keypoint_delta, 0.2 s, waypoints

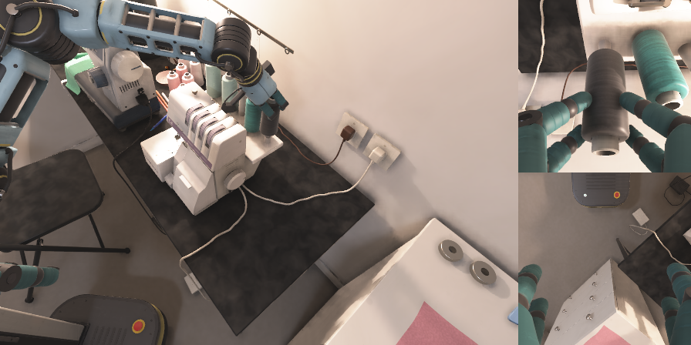R -191 247 -5, 0 100 0, 8 0 100, 112, tips 19 -66 131, 19 66 131, -19 66 131, -19 -66 131. L 57 448 520, 40 86 31, -61 0 79, 24, tips 19 21 130, 19 -19 130, -19 -23 131, -19 24 131. Camera 734, 5 82 58, 100 -7 0

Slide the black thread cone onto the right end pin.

R500500500500500500500500500 L496523497517494494499494518t499494498i501513495m501519493r501481493
